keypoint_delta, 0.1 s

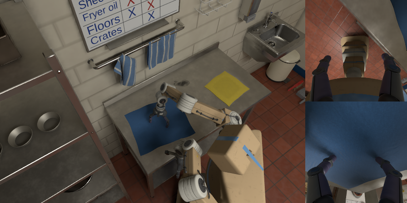R -5 1403 771, -9 96 -25, 94 0 -34, 101, tips 0 -59 146, 0 58 146. L 111 1312 457, 0 100 0, 20 0 98, 126, tips 0 75 146, 0 -74 147. Camera 2299, -3 83 56, 100 3 0

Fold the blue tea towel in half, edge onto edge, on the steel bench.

R507504507502499518478499488t500501500i500500500 L500500500499500500499500500
